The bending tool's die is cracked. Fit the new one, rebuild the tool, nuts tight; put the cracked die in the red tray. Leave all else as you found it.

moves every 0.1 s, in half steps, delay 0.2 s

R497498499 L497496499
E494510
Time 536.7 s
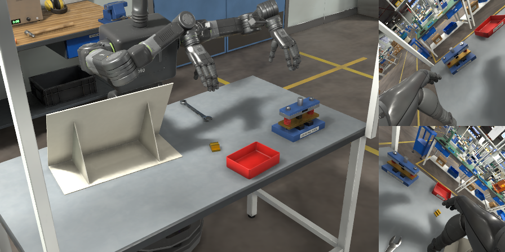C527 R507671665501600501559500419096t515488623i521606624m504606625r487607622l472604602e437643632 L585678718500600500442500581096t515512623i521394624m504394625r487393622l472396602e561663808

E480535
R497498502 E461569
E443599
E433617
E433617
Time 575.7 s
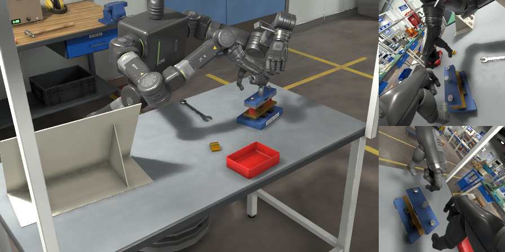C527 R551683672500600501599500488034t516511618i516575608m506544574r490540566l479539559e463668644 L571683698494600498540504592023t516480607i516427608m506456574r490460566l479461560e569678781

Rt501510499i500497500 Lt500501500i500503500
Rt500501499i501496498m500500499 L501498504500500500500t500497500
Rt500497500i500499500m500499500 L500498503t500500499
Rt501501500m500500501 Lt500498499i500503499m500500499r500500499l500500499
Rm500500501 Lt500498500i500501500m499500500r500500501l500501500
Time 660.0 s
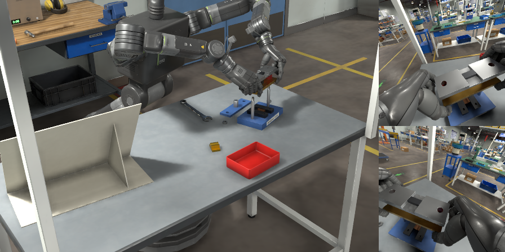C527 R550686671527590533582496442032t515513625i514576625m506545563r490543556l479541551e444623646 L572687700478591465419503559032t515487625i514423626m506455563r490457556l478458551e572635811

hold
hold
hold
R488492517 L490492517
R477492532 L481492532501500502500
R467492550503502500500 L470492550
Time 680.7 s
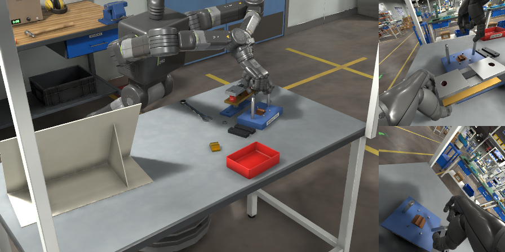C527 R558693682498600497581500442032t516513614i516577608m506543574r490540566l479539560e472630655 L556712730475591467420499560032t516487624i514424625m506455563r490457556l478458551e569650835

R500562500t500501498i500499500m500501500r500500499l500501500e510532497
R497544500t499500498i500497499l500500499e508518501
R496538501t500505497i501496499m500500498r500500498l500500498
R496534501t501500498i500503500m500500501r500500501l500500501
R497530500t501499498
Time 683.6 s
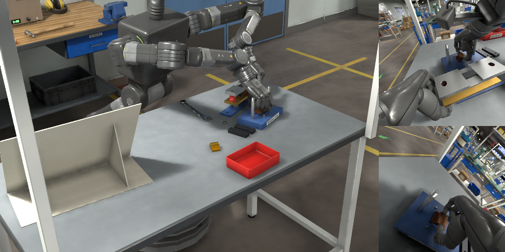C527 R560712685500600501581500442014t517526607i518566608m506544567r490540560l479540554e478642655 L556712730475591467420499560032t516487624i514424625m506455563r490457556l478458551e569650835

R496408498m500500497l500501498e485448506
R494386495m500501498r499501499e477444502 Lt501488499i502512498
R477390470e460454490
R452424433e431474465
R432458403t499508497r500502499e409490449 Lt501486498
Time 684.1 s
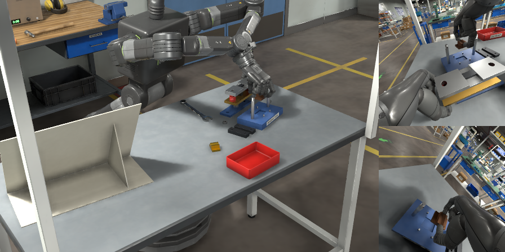C527 R560695684501600501581500442014t518526607i518566608m506544563r490541557l478541551e474632656 L556712730475591467420499560032t516487624i514424625m506455563r490456556l478458551e569650835

R423480391e399504446
R420490390
R421498392
R426514398
R431542409e416538471
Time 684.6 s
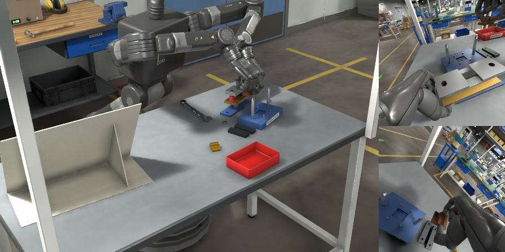C527 R544684662501600501581500442014t517526607i518566608m506545563r490543556l478542551e452630645 L556712730475591467420499560032t515487624i514424625m506455563r490456556l478458551e569650835

R449578433e443542478
R474608462e479546486
R492620489
R498612501
R498590504
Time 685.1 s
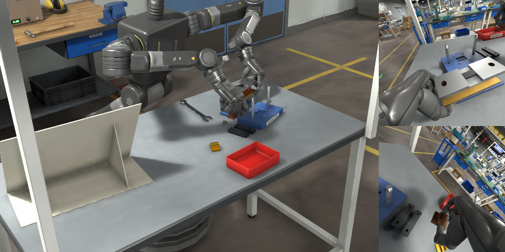C527 R530699642500600501581500442014t516526607i518566608m506545563r490543556l478542551e434640637 L555712730475591467420499559032t515486624i514424625m506455563r490456556l478458551e569650835

R498562504
R498534504
R497514502
R498502501
hold
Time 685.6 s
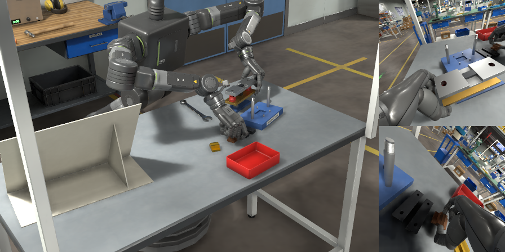C527 R530720642500600501581500442014t516526607i518566608m506545563r490543556l478542551e437650636 L556712730475591467420499560032t515487624i514424625m506455563r490456556l478458551e569650835

hold
R498498501t501504498i501494498
R498496501t501500500i500499500
R500494503t500499500i500501500e507492502
R500492503t499498500i500502500
R498482501t499497500i500502500 Lt503487499i502513498
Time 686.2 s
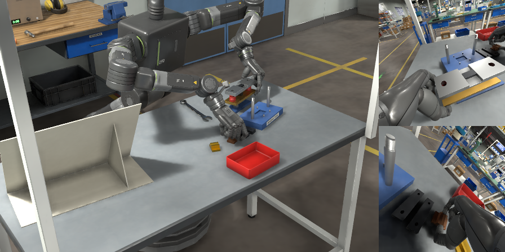C527 R530720642500600501581500442015t517526607i518567608m506545563r490543556l478542551e437650636 L556712730475591467420499560032t515486624i514424625m506455563r490457556l478458551e569650835

R496474498500496500500t499497500i499503499
R486460488500480500500t499493500i499507500m500499504r500498504l500499503
R472456479500460500500t500495500m500499506 Lt502486498
R460466470500446500500i499504500m500500506r500498507l501498506e432482499
R456484468500440500500m500500506r500500504
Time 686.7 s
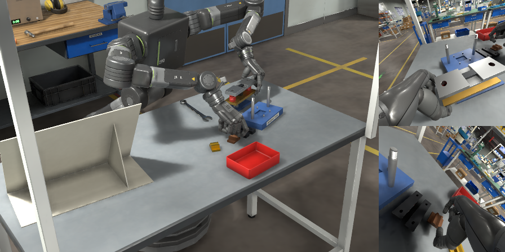C527 R529714641500600501586500449024t516519607i517573608m506544565r490542558l478541553e435648636 L556712730475591467420499560032t516487624i514424625m506455563r490456556l478458551e569650835

R458492467500438500500m500499505r500500504l500500503
R459496466500438500500m500499504l500500502
R458494464500436500500r500500502l500500502
R459496468502438499500e476542498
R472496479500456497500r500499501e486538498
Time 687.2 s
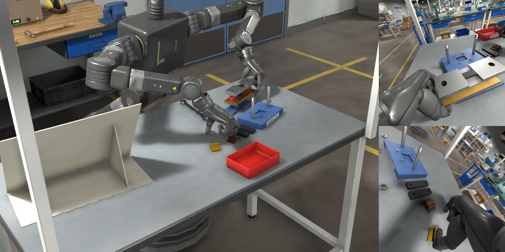C527 R519711632499600501600501499027t516518607i516576608m506543574r490541564l478539558e420648636 L555712730475591467420499560032t516486624i514424625m506455563r490456556l478458551e569650835

R486498491499478498500r500499501e494520499
R496496501500492500500e504504499
R498498501e504502499
hold
R498498501
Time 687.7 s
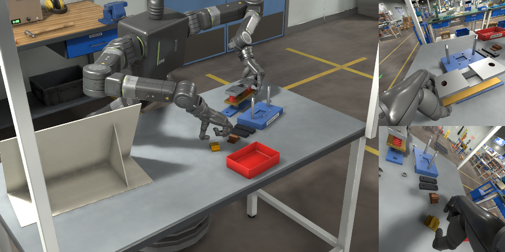C527 R515711628500600501597500525027t516518607i516576608m506543574r490540566l478539559e416654636 L555712730475591467420499560032t516486624i514424625m506455563r490456556l478458551e569650835

hold
hold
hold
R498498504
hold
hold
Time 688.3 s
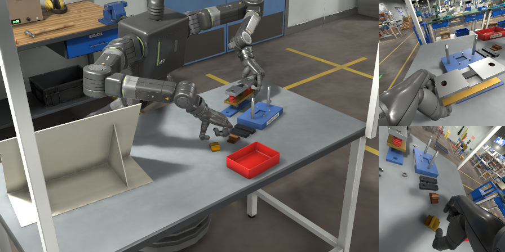C527 R514711628500600501597500525027t516518607i516576608m506543574r490540566l478539559e416654636 L555712730475591467420499560032t516486624i514424625m506455563r490457556l478458551e569650835

hold
R495518504
R491538504500502500500
R491546504
R494536502
R497522502
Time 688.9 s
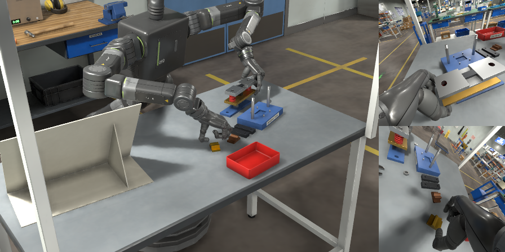C527 R514715629500600501597500525027t516518607i516576608m506543574r490540566l478539559e416656636 L555712730475591467420499560032t516486624i514424625m506455563r490457556l478458551e569650835

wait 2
Lt503487499
hold
Rt501506499i501495500
R501496502 Lt503485498
Ri501495500
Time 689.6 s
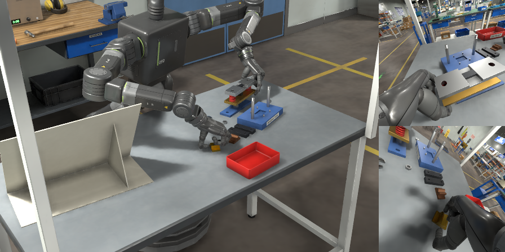C527 R513720629500600501597500524027t516518607i516576608m506543574r490540566l478539559e416658636 L555712730475591467420499560032t516487624i514424625m506455563r490456556l478458551e569650835

Ri500495500
Ri500495500 Lt503487498
Rt500501500i500495500
Rt500503500i500501500
Rt499500500i500499499
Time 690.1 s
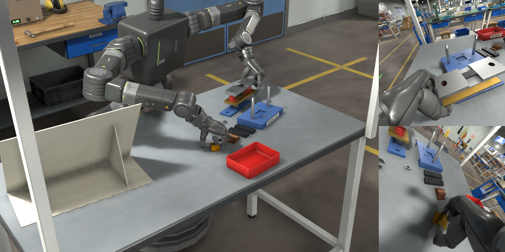C527 R514720629500600501597500524016t517524606i517568608m506543574r490540566l478539559e416658636 L555712730475591467420499560032t516486624i514424625m506455563r490456556l478458551e569650835

Rt500503499i501496498m500500499r500500499l501500499
Rt501506498i502491497m500500497r500500497l501500497
R498494501t501509497i502490496
R498488501m500500497r500500497l501500497
R498480501t500509497i501490496m500500497r500500497
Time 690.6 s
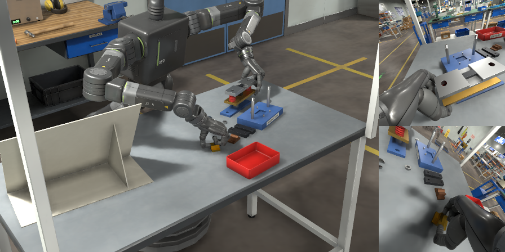C527 R514720629500600501597500524014t517525606i518566608m506543572r490540564l479539557e416658636 L555712730475591467420499560032t516487624i514424625m506455563r490456556l478458551e569650835

R498472501m500500497r500500497l500500498
R498448501m500500497r500500497l500500498
R500420500e497470502
R501390502m500500497r500501497l500501498
R504376509498502501500
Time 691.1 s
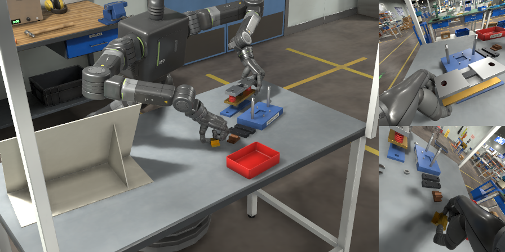C527 R513712629500600501597500524014t517526607i517566608m506543567r490540559l479540554e415656636 L555712730475591467420499560032t516487624i514424625m506455563r490456556l478458551e569650835

R522380533498512501500m500500497l500501498
R545400559500524500500
R565442583500536500500t501509496m500501498r499501499l500501499e552450503
R579474595500542500500e574444509
R588494607500546500500
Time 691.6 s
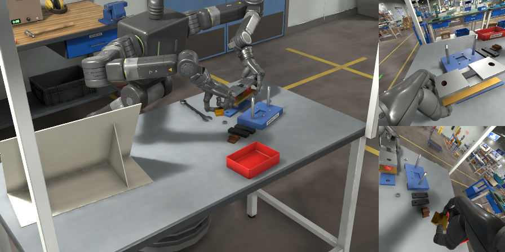C527 R520686636500600501599500513014t517526607i517566608m506543564r490541557l478541551e418646636 L555712730475591467420499560032t516487624i514424625m506455563r490457556l478458551e569650835

R589500608500548500500t500509496m500501500r500502499 Lt502486499
R589494611500548497500
R589492611500550497500e632448548
R587492609502550499500e639452565
R584502605500548500500e636462578
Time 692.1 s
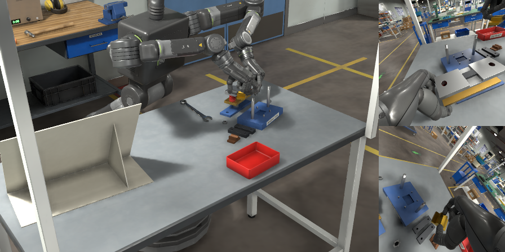C527 R542685663500600501596500473015t518526607i517566608m506545563r490543556l478542551e441633641 L556712730475591467420499560032t516487624i514424625m506455563r490457556l478458551e569650835

R571538587500540500500e620494570
R552572566499530498500e597520555
R525602536e565542526
R505606514500506497500e539550508
R496586501
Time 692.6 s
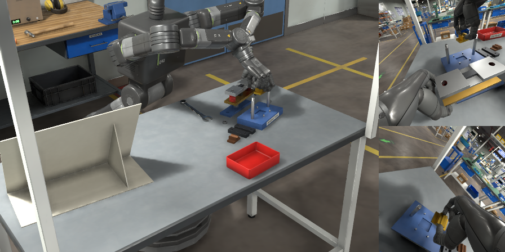C527 R560695685500600500582500443015t518526607i517566608m506545563r490543556l478542551e473628657 L556712730475591467420499560032t517487625i515424625m506455563r490456556l478458551e570650835

R494560499
R497530500
R497512500
hold
hold
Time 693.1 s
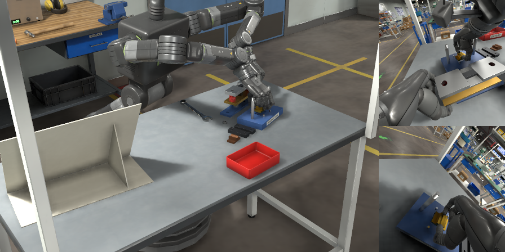C527 R560712686501600500581500442015t518526607i517566608m506545563r490543556l478542551e479637658 L556712730475591467420499560032t517487625i515424625m506455563r490457556l478458551e570650835

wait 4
R496496498
hold
R497496500
hold
hold
R499502498
R500506497500498500500
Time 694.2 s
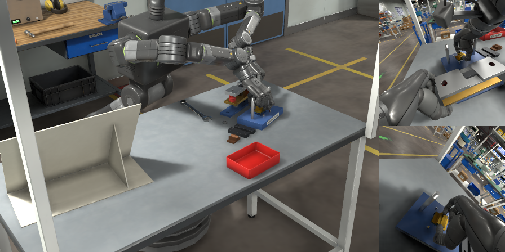C527 R560712686501600500581500442015t518526607i517566608m506545563r490543556l478542551e479638657 L556712730475591467420499560032t517487625i515424625m506455563r490456556l478458551e570650835

R502508499
R500504500
R500502500
R500502497
hold
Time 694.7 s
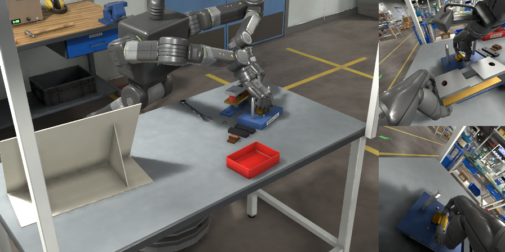C527 R561714685501600500582500442015t518526607i517566608m506545563r490543556l478542551e479639657 L556712730475591467420499560032t517487625i515424625m506455563r490456556l478458551e570650835

hold
R497502500
R494502502
R492502503
R494500502
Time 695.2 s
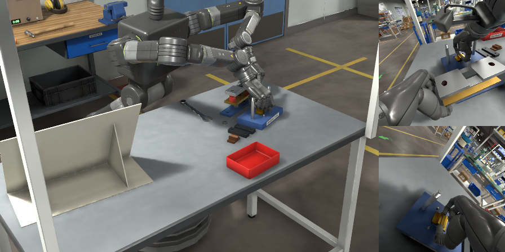C527 R561714685501600500582500442015t518526607i517566608m506545563r490543556l478542551e479639657 L555712730475591467420499560032t517487625i515424625m506455563r490457556l478458551e570650835

R497500500
hold
R496500495
R493500490
Rt499509495i502490496
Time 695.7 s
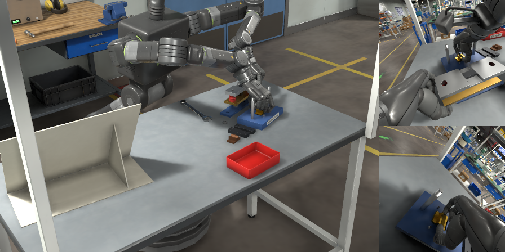C527 R561715685501600501582500442014t518526607i517566608m506545563r490543556l478542551e479639657 L556712730475591467420499560032t517487625i515424625m506455563r490456556l478458551e570650835

hold
R496500495
R498502497
R499504498
R501502502
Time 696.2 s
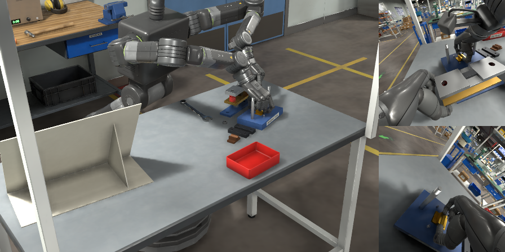C527 R560715685501600500582500443014t518526607i518566608m506545563r490543556l478542551e478640657 L556712730475591467420499560032t517487625i515424625m506455563r490456556l478458551e570650835

Lt501486498
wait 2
Rt500505498i501495498
R500498500t501500500i500499500
R500496500t500499500i500501500
R500494500t500498500i500502500e501490504
R498484501t500497500i500503500
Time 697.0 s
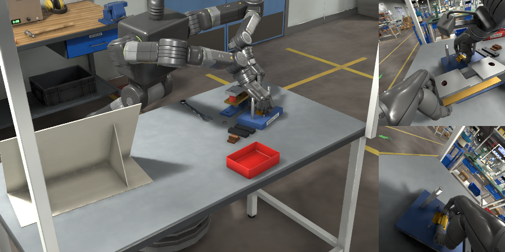C527 R560716685501600500582500442015t517526607i518567608m506545563r490543556l478542551e479640657 L555712730475591467420499560032t516486624i514424625m506455563r490456556l478458551e570650835

R498470501t500497500i500503500
R498448501t498493500i499508500m500499504r500498504l500499503
R498424497t499495500m500499506
R489400488497500502500i499504499m500500506r500498507l501498506e476450501 Le500498500
R478390474494500505500m500500506e467438502
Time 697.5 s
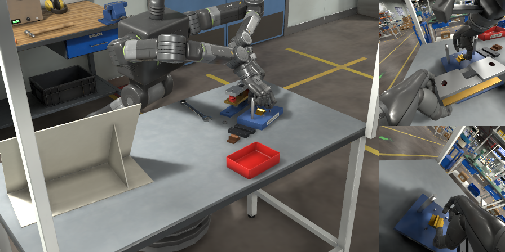C527 R561708685501600500582500442025t516519607i517574608m506544565r490542558l478541553e478637657 L556712730475591467420499560032t516486624i515424625m506455563r490457556l478458551e569650835

R453418445484500512500m500499505r500500504l500500503
R430460417476502518500m500499504r500500502l500500502
R415490401472502523500r500500502
R415504401470502523500e450486477
R429538419474502519500r500500501l500500501e468500481
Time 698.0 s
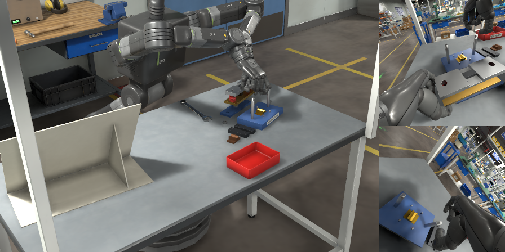C527 R550690672491599488581500442027t516518607i516576608m506543574r490540565l478539558e468625655 L555712730475591467420499560032t516486624i514424625m506455563r490456556l478458551e570650835

R444572442481500514500e490522483
R469592468e510538487
R489586488497500502500
R499554498l501500500
hold
